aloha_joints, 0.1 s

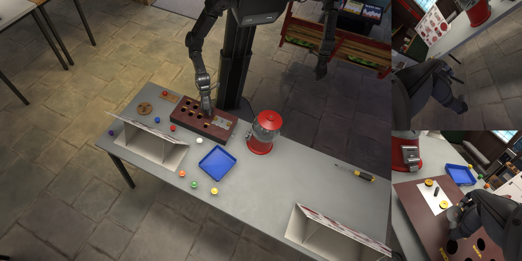R joints -18 24 6 104 26 -55 18, 394 -318 909, -4 21 -98, 97 -24 -9, 22, tips 13 15 90, 14 62 91, 5 37 58, -9 34 52, -18 34 47. L joints -50 65 7 114 48 -22 5, 307 374 953, 0 0 -100, -94 35 0, 33, tips 13 -8 92, 13 -70 93, 5 -37 62, -8 -34 55, -18 -33 50. Torso joints 940. Base. Camera 1244 -587 2090, -53 11 -84, 21 98 0
[-0.878, 1.136, 0.119, 1.994, 0.841, -0.379, 0.087, 0.41, 0.013, -0.008, 0.092, 0.013, -0.070, 0.093, 0.005, -0.037, 0.062, -0.008, -0.034, 0.055, -0.018, -0.033, 0.050, -0.306, 0.414, 0.101, 1.821, 0.453, -0.952, 0.315, 0.27, 0.013, 0.015, 0.090, 0.014, 0.062, 0.091, 0.005, 0.037, 0.058, -0.009, 0.034, 0.052, -0.018, 0.034, 0.047, 0.940, 0.000, 0.000, 0.000]

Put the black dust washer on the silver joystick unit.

[-0.878, 1.137, 0.119, 1.994, 0.842, -0.378, 0.087, 0.41, 0.012, -0.008, 0.092, 0.013, -0.070, 0.092, 0.005, -0.037, 0.062, -0.008, -0.034, 0.055, -0.018, -0.033, 0.050, -0.240, 0.422, 0.062, 1.803, 0.488, -0.991, 0.299, 0.23, 0.013, 0.017, 0.089, 0.014, 0.060, 0.091, 0.005, 0.037, 0.058, -0.009, 0.034, 0.052, -0.018, 0.034, 0.047, 0.940, 0.000, 0.000, 0.000]
